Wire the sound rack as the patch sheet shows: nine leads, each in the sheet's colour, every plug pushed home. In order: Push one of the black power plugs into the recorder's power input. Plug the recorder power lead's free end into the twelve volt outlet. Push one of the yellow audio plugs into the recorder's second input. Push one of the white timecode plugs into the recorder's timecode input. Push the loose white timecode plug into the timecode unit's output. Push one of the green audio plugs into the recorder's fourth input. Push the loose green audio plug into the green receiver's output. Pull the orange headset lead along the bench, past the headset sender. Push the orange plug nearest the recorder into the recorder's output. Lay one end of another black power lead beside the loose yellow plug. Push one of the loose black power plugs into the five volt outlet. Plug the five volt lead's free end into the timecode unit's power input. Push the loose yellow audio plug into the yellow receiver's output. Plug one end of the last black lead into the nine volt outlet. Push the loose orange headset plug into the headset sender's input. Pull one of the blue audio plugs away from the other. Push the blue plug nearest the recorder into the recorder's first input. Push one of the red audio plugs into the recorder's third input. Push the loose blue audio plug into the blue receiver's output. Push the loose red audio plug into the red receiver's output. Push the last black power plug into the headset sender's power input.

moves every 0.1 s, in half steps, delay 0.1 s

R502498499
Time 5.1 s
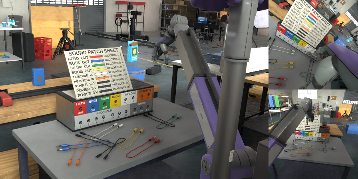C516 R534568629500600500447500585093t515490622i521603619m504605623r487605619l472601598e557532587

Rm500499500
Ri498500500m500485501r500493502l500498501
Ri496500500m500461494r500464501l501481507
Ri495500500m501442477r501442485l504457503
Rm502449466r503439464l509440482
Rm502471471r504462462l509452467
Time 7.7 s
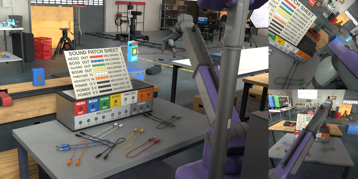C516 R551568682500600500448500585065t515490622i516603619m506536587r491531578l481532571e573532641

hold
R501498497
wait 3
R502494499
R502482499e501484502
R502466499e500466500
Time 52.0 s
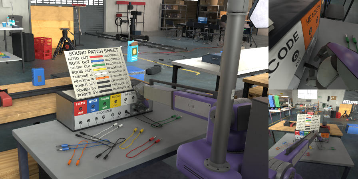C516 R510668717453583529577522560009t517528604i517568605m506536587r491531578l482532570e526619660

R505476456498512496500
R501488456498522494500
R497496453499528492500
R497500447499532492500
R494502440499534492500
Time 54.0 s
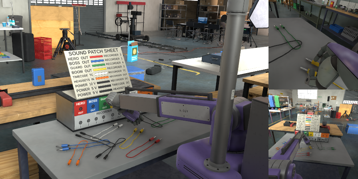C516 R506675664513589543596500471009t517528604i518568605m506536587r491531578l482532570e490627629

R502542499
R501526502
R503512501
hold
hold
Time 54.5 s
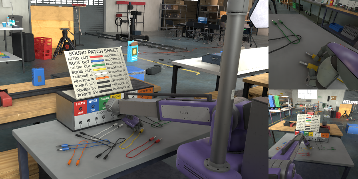C516 R506682664513589543596500471009t517528604i518568605m506536587r491531578l482532570e489633629

hold
R504498498
R502500495
R503504492500498500500
R501506493
R502508495
R503506497
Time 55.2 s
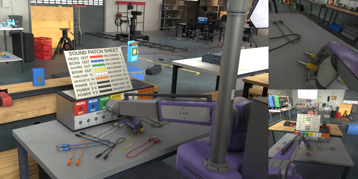C516 R506683663513589544596500472009t517528604i518568605m506536587r491531578l482532570e489635628

R504508498
R502508499
R502510499
R502510499
R502510499
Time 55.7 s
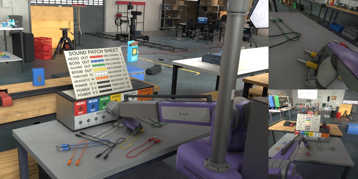C516 R506686662513589544596500472009t517528604i518568605m506536587r491531578l482532570e489637627

R502508499
R502498499
hold
hold
hold
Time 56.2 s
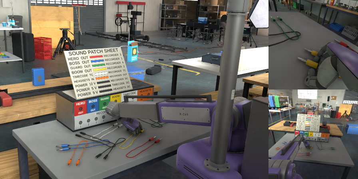C516 R506687662513589543596500472009t517528604i518567605m506536587r491531578l482532570e489637628

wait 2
Rt500502500i500499500
Rt501505500i501495500
hold
Rt500504500i500495499
Ri501495499
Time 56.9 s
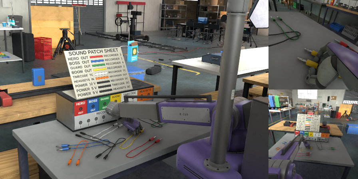C516 R506687662513589544596500472002t518532604i518562605m506536587r491531578l482532570e489637628

Ri501495499
Rt500498500i500499500
Rt500500498i500498498m500500499r500500498
R504500498t500503498i500497498m500498496r501499496l501499497
Rt501504498l501499496
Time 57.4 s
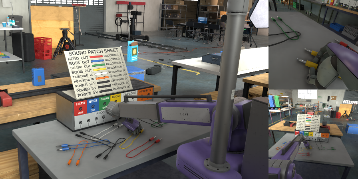C516 R506687662513589544596500472000t517532603i519559604m506536586r491531577l482532569e489637627

R502500499t501504499i501497499m500498496r500499496
R502500499i501496499m500498496r500499496l501499496
Rt500503499i501496498m500498496r500499496l501500496
R503502501m500499496r500499496l501500496
R503502501m500499496r500499496l501500497
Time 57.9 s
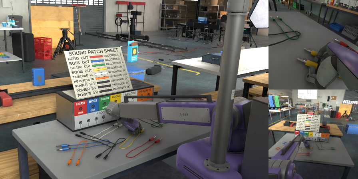C516 R506687662513589544596500472000t518535604i519559604m507533579r492529571l483531562e489638627

R503500501m500499496r500499496l500500498
hold
Rm500500497r500500497l500500499
hold
hold
R503490501t500503498i501494497m500501499r500501498
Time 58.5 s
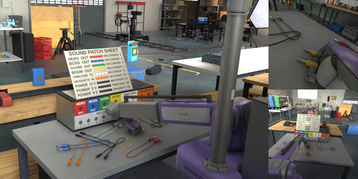C516 R506687662513589544596500472000t518535604i519560604m507532574r492529567l483531559e489638627

R505482502t500507496i501491495
R504472500t500509495i502488493m500500498r500500497
R504468498m500500498r500500497l501500499
R496468495t501510494i503488493m500500498r500500497
R491470495m500500498r500500497
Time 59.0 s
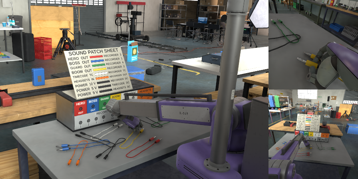C516 R506681662513589544596500472000t518535604i519559604m507533572r492529565l483531558e490632627

R487476495498496501500t501511494
R482480494499494503500
R478482494500488504500
R475482491501480506500
R468484492499476507500
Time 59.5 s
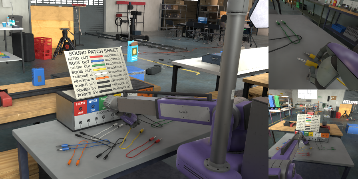C516 R501676661507590544598502480000t518535604i519559604m507533570r492529565l483531557e487627624

R459486491499472509500
R452486490499472509500
R453484487499472509500
R451486488498472510500
R451488488498472510500
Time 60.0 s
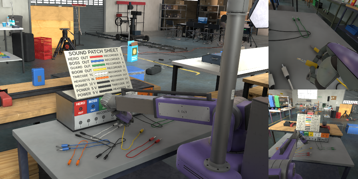C516 R488673658490590542600509504000t518535605i519558604m507533570r492529565l483531557e484623616

R451488488499472509500
R451488486499472509500
R447492488499472509500
R441496490498472510500
R438500492498472510500
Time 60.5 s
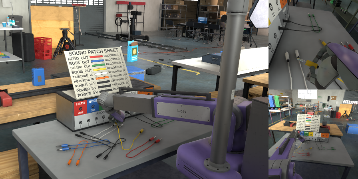C516 R473672655474589537595516527000t518535605i519558604m507533570r492529565l483531557e481620610

R436504493498472512500
R434508493500470511500
R436510493499472509500
R440510491499472509500
R445508493498472510500
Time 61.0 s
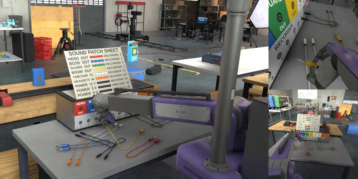C516 R456674653460587527584523549000t518535605i519558604m507533570r492529565l483531557e475621608

R456506495499476509500
R465504500499482507500
R471502504500490504500t501511492i502489494
R472502510
R477502512
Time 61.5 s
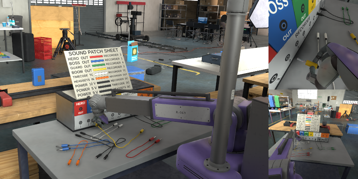C516 R446676653453586521576527560000t518535604i519559604m507533570r492529565l483531557e471623609

R483500516
hold
R500496504
hold
hold
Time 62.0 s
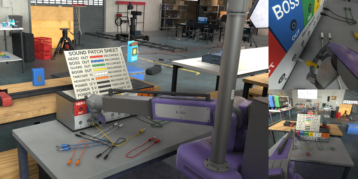C516 R443676655452585521576527559000t518535604i519559604m507533570r492529565l483531557e468623611

hold
R503498501t501516489i503484490
R501496502497498499500t502519486i504482487
R500496504t502520486i504481487
R500496504497498497500
R500498504t502520485
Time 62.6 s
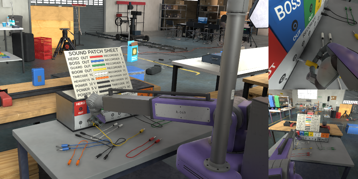C516 R443676656453586519575528560000t518535605i519558604m507533570r492529565l483531557e468623612

R499498503
R499498503
R499498503
R497498503
R497496503
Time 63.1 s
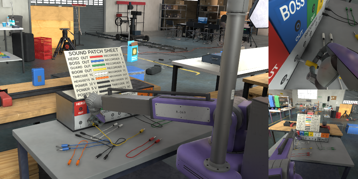C516 R442676657454587519575527560000t518536605i519558604m507533570r492529565l483531557e467623613

R502498499
R502498499
R502498499
hold
hold
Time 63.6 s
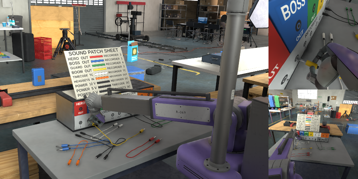C516 R442676657454587519575527560000t518536605i519558604m507533570r492529565l483531557e467623613

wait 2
R504496498
R505496496
R505496496501500502500
R505494496503498503500
R504494498503498503500
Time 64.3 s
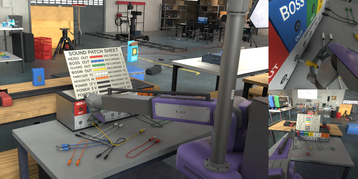C516 R442676656453586519575528560000t518536605i519558604m507533570r492529565l483531557e467622612

R501496502
R498498505t502520483i504482488
R498498505
R498496505
R498496505
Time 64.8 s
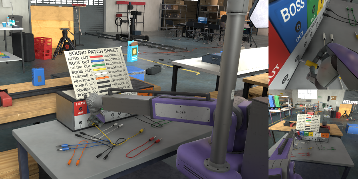C516 R442676657452586520574528561000t518536605i519558604m507533570r492529565l483531557e467622613

R496496506
R497498508
R496498510
R496498510
R493498509
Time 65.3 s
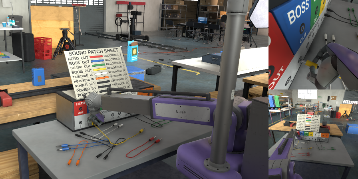C516 R440676659452586520574528561000t517536605i519558604m507533570r492529565l483531557e466623615

R504498498
hold
hold
hold
hold
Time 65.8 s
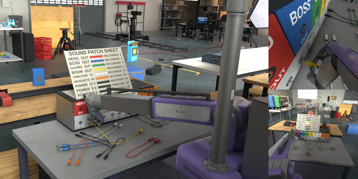C516 R440676659452586520574528561000t518536605i519558604m507533570r492529565l483531557e466622615

hold
hold
hold
hold
R502498499
R499496503
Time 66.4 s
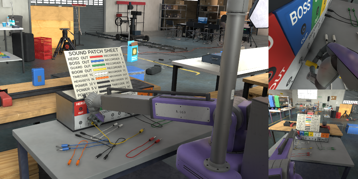C516 R440676659452586519574528561000t518536605i519558604m507533570r492529565l483531557e466622615

R496496506
R494496507
R494496507
R494496507
R494496507
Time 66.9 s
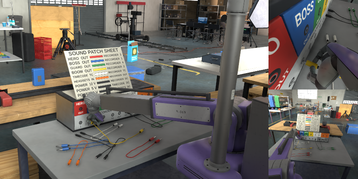C516 R439675660452586520574528561000t517536605i519558605m507533570r492529565l483531557e464622616

R495496509
R493496509
R492498512
R490498513
R492498512
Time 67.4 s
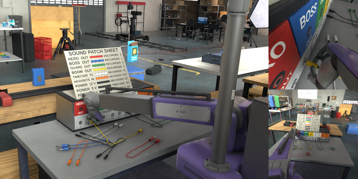C516 R438675662452586520574528561000t517536605i519558605m507533570r492529565l483531557e463622617

R494496511
hold
Rt504520482i504482488
hold
hold
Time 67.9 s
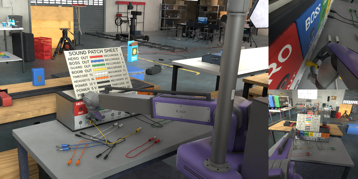C516 R437675663452586520574528561000t517536605i519558605m507533570r492529565l483531557e463622618

hold
hold
hold
hold
hold
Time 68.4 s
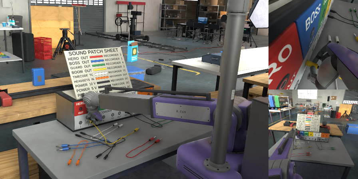C516 R437675663452586520574528561000t517536605i519558605m507533570r492529565l483531557e463622618

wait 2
R501498502
R503498501t503516487i503486492l500501500
R503498501t501506496i501495498r500500499l500501500
R503498501t499500500i500501500r500500501l500500501
Rt499499500r500500501l500499501
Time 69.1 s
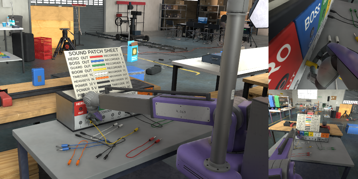C516 R437675663452586520574527561000t517536605i519559605m507533570r492529564l483531557e463622618

hold
Rt500499500i500500499r500500499
Rt500497499i499502500
Rt500493500i499507501m500500504r500500503l500500502
Rt500492499i499507501m500500507r500499505l500500505
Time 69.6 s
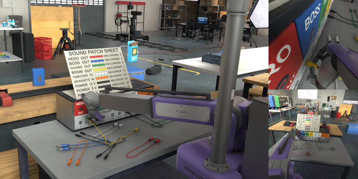C516 R437675663452586520574528561000t517533605i518562605m507533570r493529565l483530557e463622618

Rt501496499i500504500m500502511r499502509l500501510
Rt501500499m500503507r499502508l500502510
R506490493t500502499i500499499m500503508r499501503
R510482487t500502500m500501505r500501503
R516468480m499501505r500501502l500501502
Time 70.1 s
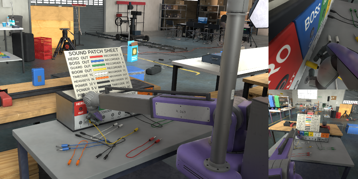C516 R438674662452586520574528561008t517528604i518567605m507535583r492530576l482532568e464621617

R521458478l500501502
R531456480
R535462485
R532470493502494495500l500500501
R523482499503486488500
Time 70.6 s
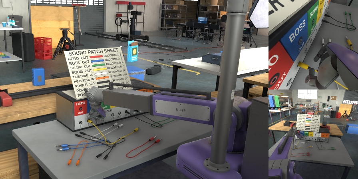C516 R444665658452586520574527561007t517529604i518567605m506536586r492531578l482532570e470613613

R519490505506480482500
R518494506504476479500
R518496506506474478500
R520496507506474478500
R520496507506474478500
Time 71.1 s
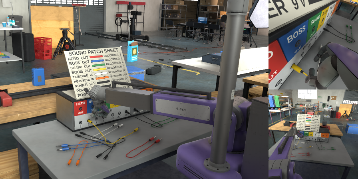C516 R449664659464592515564513576007t517529604i518567605m506536586r492531578l482532570e472613612

R519496509507472475500
R519496509507472475500
R522496510506474478500
R522496510506474478500
R520498511506474478500
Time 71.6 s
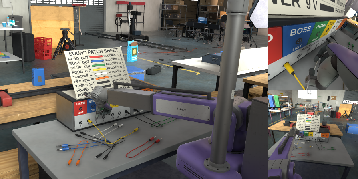C516 R454664661480597513546497589007t517529604i518567605m506536586r492531578l482532570e475614613

R520500511506474478500
R522500510506474478500
R522500510508472477500
R521500513508472477500
R522500515505474476500
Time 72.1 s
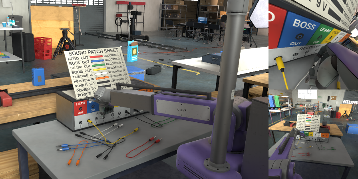C516 R459664664497599516521485597007t517529604i518567605m506536586r492531578l482532570e479616613

R522500515505474476500
R523500512506474478500
R522500510506474478500
R524500510506472478500
R523500508506472478500
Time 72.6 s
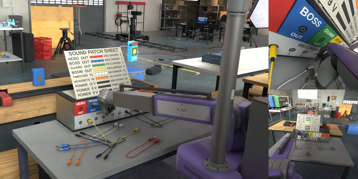C516 R464665668513597521495479598007t517529604i518567605m506536586r492531578l482532570e483618614

R524500510506472478500
R524500511508474477500
R525498513508474477500
R524498511506474478500
R522498510506474478500
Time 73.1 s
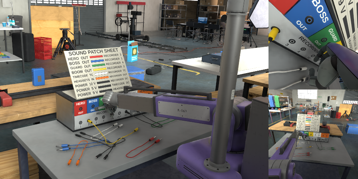C516 R470665671526591531468478592007t517529604i518567605m506536586r492531578l482532570e489620614

R522500510506474478500
R522500510506472478500
R523500512506472478500
R522502510506474478500
R519504509506474478500
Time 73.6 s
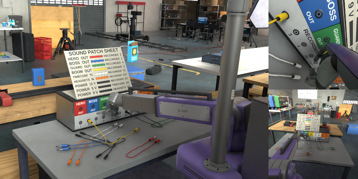C516 R476665674534584543443483580007t517529604i518567605m506536586r492531578l482532570e496622615

R518504507505474476500
R518504507505472476500
R518506506506472478500
R518508506507474480500
R515508504505478481500
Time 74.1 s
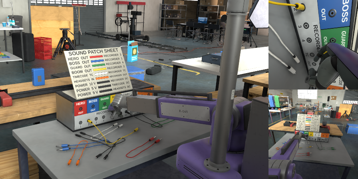C516 R480667677539573556423493563007t517529604i518567605m506536586r492531578l482532570e502625616

R514508503504482483500
R510504502502488490500
hold
hold
hold
